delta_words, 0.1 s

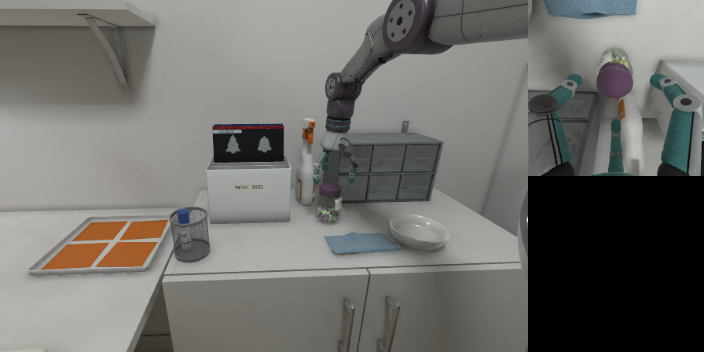R 180 248 676, -2 100 8, -91 -5 41, 92, tips 0 -53 123, 46 26 123, -45 26 123. Camera 383, 0 35 94, 100 0 0

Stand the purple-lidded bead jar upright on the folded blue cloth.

R right 0 tipaway 0 open 1t500500500i500500500m499501499
